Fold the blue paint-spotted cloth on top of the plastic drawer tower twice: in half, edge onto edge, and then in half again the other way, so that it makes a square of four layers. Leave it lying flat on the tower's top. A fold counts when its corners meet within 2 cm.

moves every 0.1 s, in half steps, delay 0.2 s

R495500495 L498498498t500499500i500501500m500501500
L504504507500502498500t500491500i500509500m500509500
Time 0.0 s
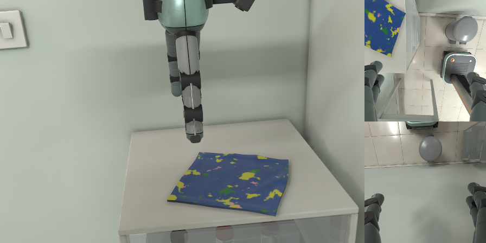C522 R564532253500600500495500600126t500425646i512574647m488574647e495495218 L499543367500600500505500400126t500575645i512426647m488426647e420496376

R495498497 L513516524502508498500t500488500i500512500m500512500
L525528542501512496500t500489500i500511500m500511500
Re498500500 L534536554501516494500t500492500i500511500m500511500
L537540562501518494500t500494500i500511500m500511500
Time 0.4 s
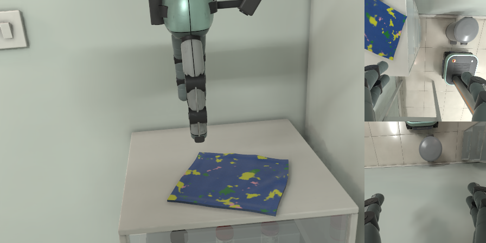C522 R564532253500600500495500600126t500425646i512574647m488574647e496496218 L501546370501600500502500400111t500565646i512436647m488436647e421497377

L536542566503518493500t500494500i500511500m500511500
L535542568502518491500t500494500i500511500m500511500
L531542569502520491500t500493500i500511500m500511500
L526542574502520491500t500492500i500511500m500511500
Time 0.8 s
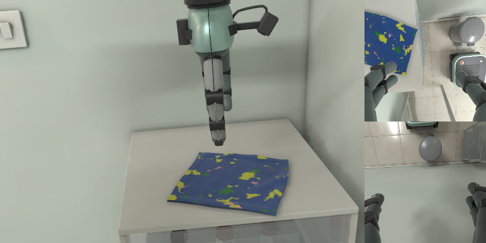C522 R564532254500600500495500600126t500425646i512574647m488574647e496496218 L510555384505600500489500401090t500556646i512449647m488449647e426495376

L517540572503518493500t500492500i500512500m500512500
R493500495 L513540571503518493500t500491500i500505500m500505500
L510536565503516493500t500491500i500505500m500505500
L509532562503516493500t500491500i500503500m500503500
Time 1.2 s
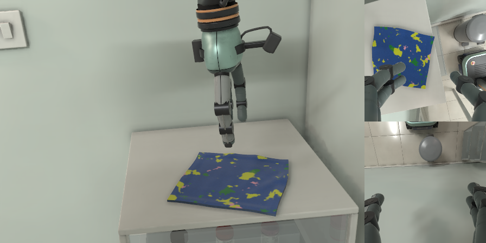C522 R564532254500600500495500600126t500425646i512574647m488574647e496496218 L515565400510600499475502403067t500547646i512463647m488463647e433495375

L508530560503514493500t500499500i500501500m500501500
L505522544503510495500t500493499i500508499m500508499
L502508518t500495500i500502500m500502500
L498498500t500495500
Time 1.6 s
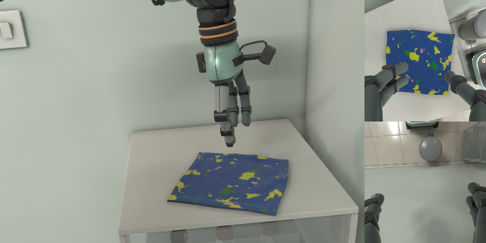C522 R564532253500600500495500600126t500425646i512574647m488574647e495495218 L518572414514599499465504406057t500540646i512466647m488466647e441496374

Li500498500m500498500
hold
hold
hold
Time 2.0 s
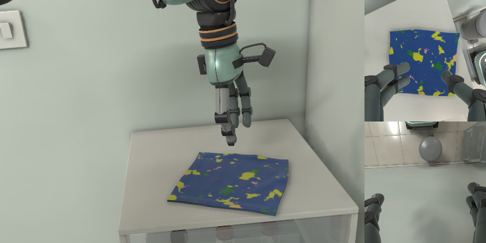C522 R564532253500600500495500600126t500425646i512574647m488574647e495494218 L518573415514599499464505407049t500534646i512468647m488468647e443496374

L495496495
L492494493
hold
hold
hold
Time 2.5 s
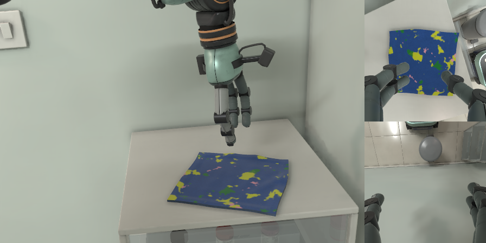C522 R564532253500600500495500600126t500425646i512574647m488574647e495495218 L518573414514599499464505407050t500534646i512467647m488467647e442496374

L496516501498500500500
L493536506
L492550510
Re502508500 L494554511
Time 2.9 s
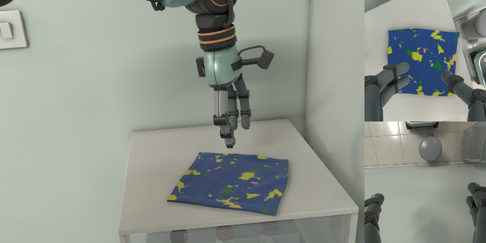C522 R564532253500600500495500600126t500425646i512574647m488574647e495495218 L517575415514599498464504407050t500534646i512467647m488467647e443497374

L494552509
L495548505
L494542501
L496536501
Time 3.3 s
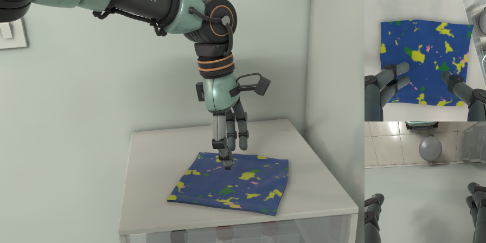C522 R564532254500600500495500600126t500425646i512574647m488574647e495495218 L517587417514599498464503407050t500534646i512467647m488467647e447501374

L498528498
L497524496
L497514496
hold
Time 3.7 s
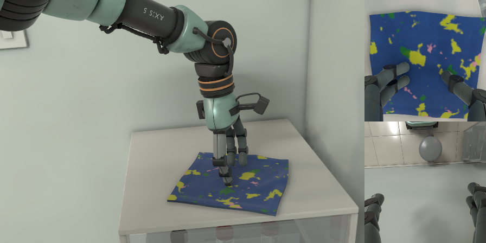C522 R564532254500600500495500600126t500425646i512574647m488574647e496495218 L517595418514599498464504407050t500534646i512467647m488467647e450504374

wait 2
Lt500500499
L495498497
L495500497
L495498497500498500500t500501500
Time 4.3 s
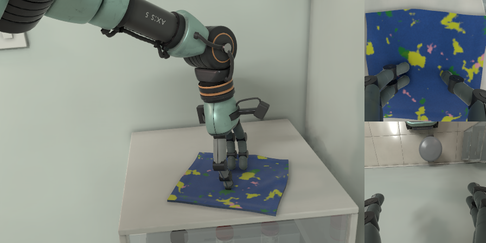C522 R564532253500600500495500600126t500425646i512574647m488574647e496495218 L517596418514599498464504407049t500534645i512467647m488467647e451505374

L493498497500490500500
L491500498500482500500
L489500496500478500500
L489498494500476500500
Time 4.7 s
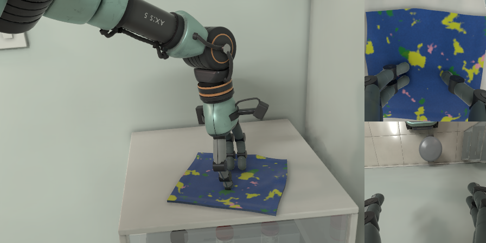C522 R564532253500600500495500600126t500425646i512574647m488574647e496495218 L516597418514599499469503405050t500534645i512467647m488467647e451505374

L489498496500476500500t500501501
L491500496500476500500
L491500496500478500500
L489500496500478500500m500499500
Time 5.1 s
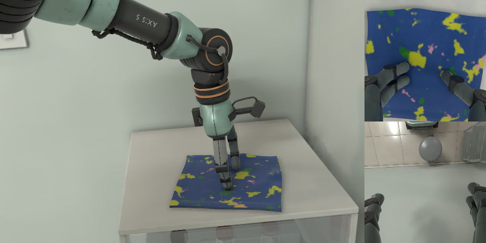C522 R564532253500600500495500600126t500425646i512574647m488574647e496495218 L514597418514599501485503401050t500534645i512467647m488467646e447505375

L489500496502476500500
L489500496502476500500
L489500496500476500500
L489500496500476500500
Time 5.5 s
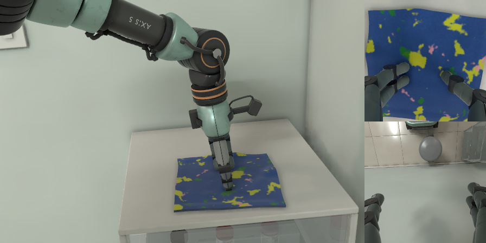C522 R564532253500600500495500600126t500425646i512574647m488574647e496495218 L513597418514599504502504400050t500534646i512467647m488467646e444505376

L489498496500476500500
L489500496500478500500
L493500495500486500500
hold
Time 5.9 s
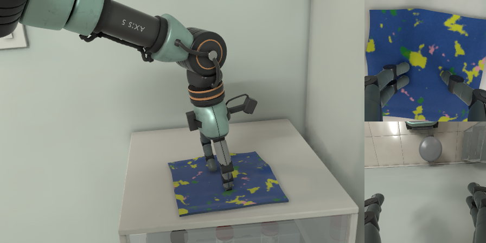C522 R564532253500600500495500600126t500425646i512574647m488574647e496495218 L512597418513599506519503402050t500534646i512467647m488467646e441506377

Lm500500501
hold
R495498497 L495498497
R495492497e500492500 L495492497m500501500e502492500
R495480497e498478500 L495480497e504480499
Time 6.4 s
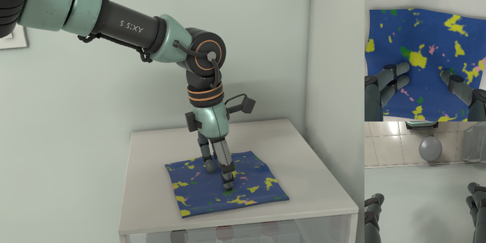C522 R564532253500600500495500600126t500425646i512574647m488574647e496495218 L511597418513599506523503403050t500534646i512467647m488467647e440506377

R495462495e500464500 L498462498502500500500t500501500e506464499
R493452495e504466499 L497448496t500500499e504454499
R493442495e506468501 L497438495e502450500
R495442495e504466501 L495438495t500499500e500450500
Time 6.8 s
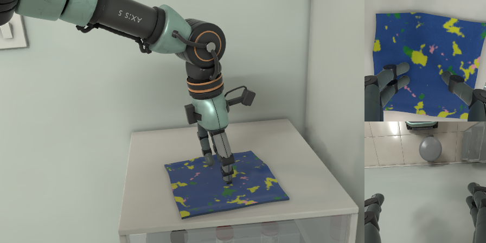C522 R564526254500600500495500600126t500425646i512574647m488574647e495491217 L511592418513599507523504403050t500535646i512467647m488467647e440503377

R495450495e502458500 L495446497e504452499
R495454497e500454500 L495452497e508452498
R495454497e500454500 L496452499e508452498
R495450497e500454500 L495448497e506450499
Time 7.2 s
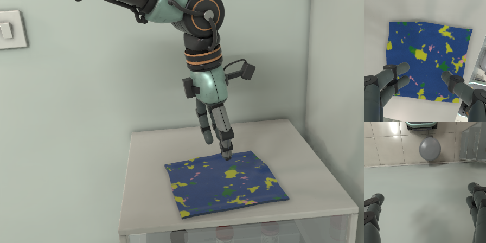C522 R564515253500600500495500600126t500425646i512574647m488574647e496483217 L511580418513599507523504403050t500534645i512467647m488467647e439492378

R495454495e500456500 L495450495e506452499
R495454495e500456500 L497450496e508452498
R495460495e500454500 L495456497e512452498
R495470495e496450501 L495466497e514458497
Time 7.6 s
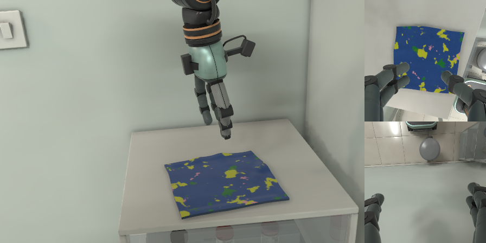C522 R564505253500600500495500600126t500425646i512574647m488574647e496472217 L511570418513599507523504403049t500534646i512467647m488467647e439482378

R493486495e496470501 L495484497
Re498494500
R493498497 L497496496
Re502506502
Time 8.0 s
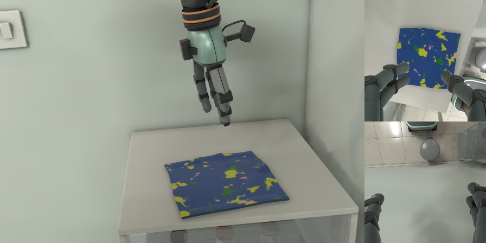C522 R564500253500600500495500600126t500425646i512574647m488574647e495463217 L511565418513599507523504403049t500534646i512467647m488467647e440475377

hold
hold
L494494499
L493492506502500498500
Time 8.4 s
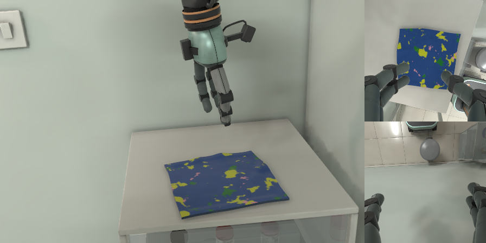C522 R564500254500600500495500600126t500425646i512574647m488574647e496463218 L511565418513599507523504403049t500534646i512467647m488467647e440475377

L491486514504500497500
L487482525505500495500
L481480537505500493500
L476480544507502492500
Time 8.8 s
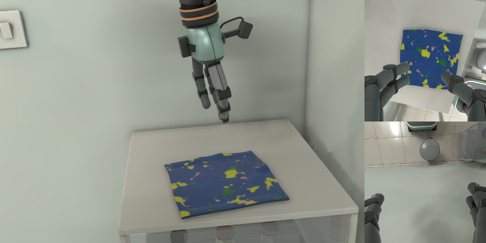C522 R564500254500600500495500600126t500425646i512574647m488574647e496463218 L511564421514599508523505403049t500534646i512467647m488467647e438475378

L473482548509502492500
L471486549509500492500
L468492552509498492500
L465500548507498492500e475552505
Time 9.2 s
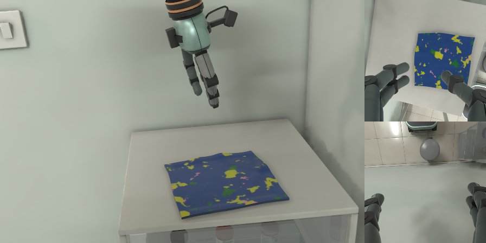C522 R564500254500600500495500600126t500425646i512574647m488574647e496463218 L507561431520597513522508403049t500534646i512467647m488467647e432481380

L468510541507500494500e478562503
L472520532505500495500e485566499
L479530525504500497500e493568497
Re498494500 L484536513502500498500e501568494
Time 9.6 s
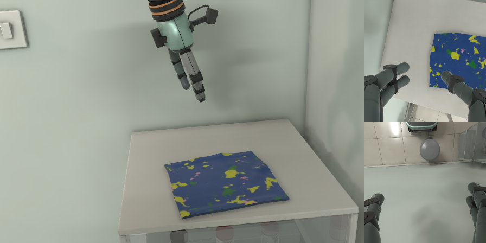C522 R564500254500600500495500600126t500425646i512574647m488574647e496464218 L501562442525595517523511403049t500534646i512467647m488467647e426492381

L495542503502502500500
L503544495500504500500
L512542487498504500500
L518538480498504500500
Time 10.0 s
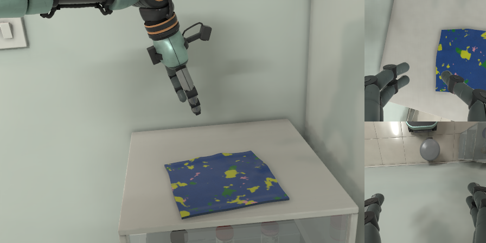C522 R564500254500600500495500600126t500425646i512574647m488574647e495463217 L500571445526595517523512403049t500534646i512467647m488467647e426505380

R495500495 L524534477498504500500
L522528477498504500500
L522522477498506502500
L516514480498504502500
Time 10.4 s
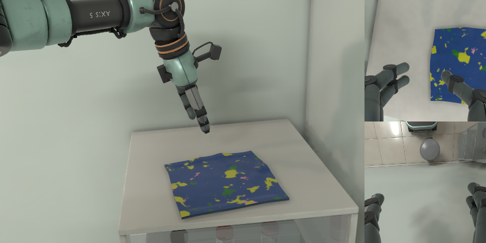C522 R564500254500600500495500600126t500425646i512574647m488574647e496463217 L504579442526595514519509402049t500534646i512467647m488467647e432516377

L511508485
L504502491500502500500
hold
hold
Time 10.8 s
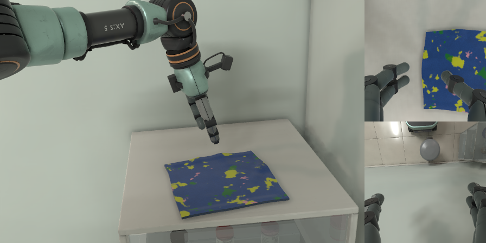C522 R564500254500600500495500600126t500425646i512574647m488574647e496464218 L508583439525596513517508402049t500534646i512467647m488467647e437521374

hold
hold
hold
L497494496
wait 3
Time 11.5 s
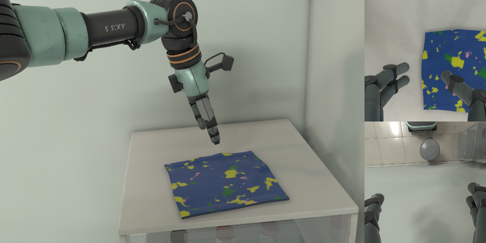C522 R564500254500600500495500600126t500425646i512574647m488574647e496464218 L508583439525596513516509402049t500534646i512467647m488467647e437521374

L495512497t500495500i500505500m500506500
L495528497500498498500
L495540497t500495500i500505500m500506500
L496540499t500499500i500501500m500501500
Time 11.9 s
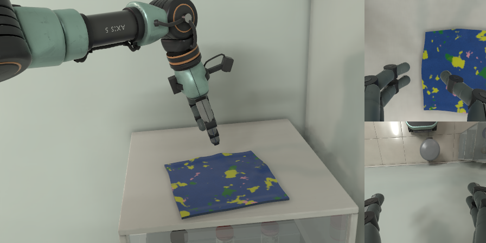C522 R564500253500600500495500600126t500425646i512574647m488574647e496464218 L508585439526596513516509402045t500531646i512469647m488470647e437521374

L495536497t500493498i500505499m500505498
L495530497502498500500t500497500i500503500m500502500
L495516497t500495499i500504499m500505499
L497504496t500501500i500499500m500499500
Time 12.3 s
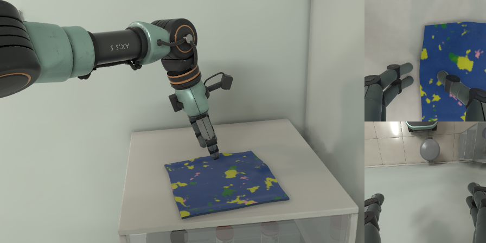C522 R564500254500600500495500600126t500425646i512574647m488574647e496464218 L508593439526596512517508402034t500526645i512474646m488475646e440524372

L497496496500500500500t500501500i500500501m500499500
L497496496t500502501
hold
hold
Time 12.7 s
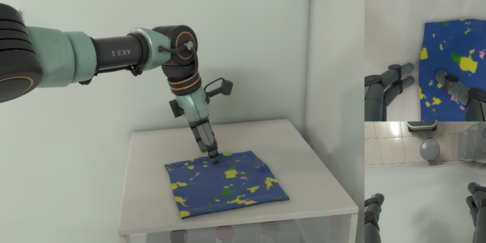C522 R564500254500600500495500600126t500425646i512574647m488574647e496464218 L508595439526596513518508402033t500525645i512475647m488476646e441526371

L497498496
L497500496
L497500496i500500499
L497500496
L497502496
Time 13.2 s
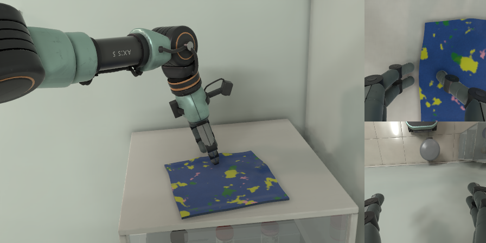C522 R564500254500600500495500600126t500425646i512574647m488574647e496464218 L508596439526596513518508402034t500526646i512475647m488475646e441526371

L497502495t500496500i500504500m500503500
Lt500495500m500504500
L495498497t500495500i500504500m500504500
Lt500495500i500505500m500504500
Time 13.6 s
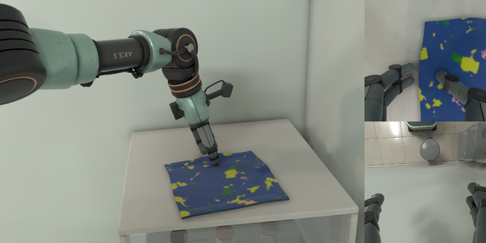C522 R564500253500600500495500600126t500425646i512574647m488574647e496464218 L508596439526596513518508402032t500525646i512476646m488476646e442526371

Lt500495500m500504500
Lt500495500i500504500m500504500
L497500496t500495500i500504500m500504500
Lt500495500i500504500m500504500
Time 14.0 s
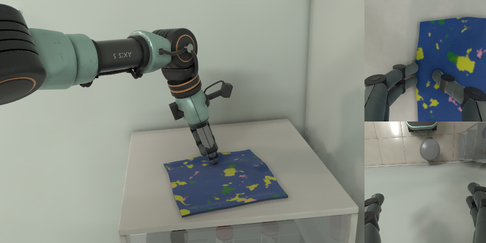C522 R564500253500600500495500600126t500425646i512574647m488574647e496464218 L508596439526596513518508402021t500519645i512482646m488481646e442526371

L497500496t500495500i500504500m500504500
Lt500495500i500505500m500504500
Lt500496500i500505500m500504500
L497502496t500496500i500505500m500504500
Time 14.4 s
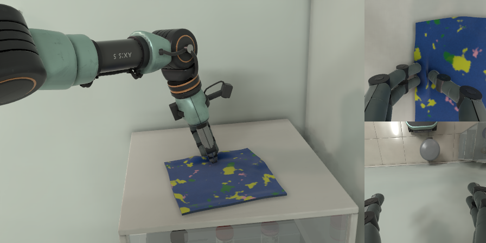C522 R564500253500600500495500600126t500425646i512574647m488574647e496464218 L508597439526596513518508402010t500513645i512486646m488485646e442526371

Lt500496500i500505500m500505500
Lt500496500i500505500
Lt500495500i500505500m500505500
Lt500495500i500506500m500506500
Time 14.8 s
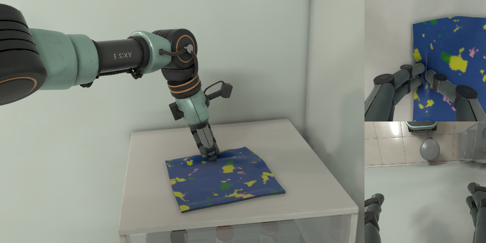C522 R564500253500600500495500600126t500425646i512574647m488574647e496464218 L508597439526596513518509402001t500508645i512491647m488488647e442526371

Lt500494499i500507499
L499502494t500499499m500507499
Lm500508499
Lm500509498
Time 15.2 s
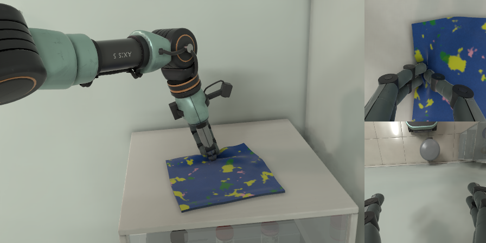C522 R564500253500600500495500600126t500425646i512574647m488574647e496464218 L508596439526596514518509402000t500506647i512494648m488489648e442526371

Lm500509499
Lt500495498m500505498
Lt500491496i500506497m500507496
L497502495i500507497m500507496
L497502495
Lt500492497
